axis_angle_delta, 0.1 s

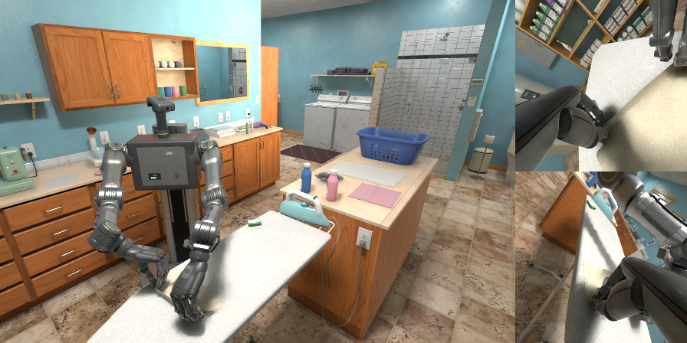R 802 126 902, 24 19 -95, -34 93 10, 0, tips 18 45 149, 26 59 149, 5 59 150, -15 58 145, -33 60 130. L 949 272 902, 17 20 -97, -78 63 0, 0, tips 21 -52 147, 25 -70 149, 4 -59 150, -15 -58 145, -33 -61 130. Camera 1574 434 1611, -93 6 -36, 7 100 -1

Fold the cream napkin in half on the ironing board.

right position: 0.0 0.0 0.0; rotation: -0.61 0.27 -0.74 0.1; thumb: 0.2 2.0 -0.7; index: -0.2 -1.0 -0.4; middle: 0.0 -0.6 -0.2; ring: 0.0 0.1 0.0; little: 0.0 0.1 0.0
left position: 0.3 -0.2 0.0; rotation: -0.86 -0.51 0.00 0.5; gripper: 1.4; thumb: -0.3 1.5 0.1; index: 0.0 -0.7 0.0; middle: 0.1 -1.3 -0.1; ring: 0.0 -1.7 0.1; little: 0.0 -1.4 0.0
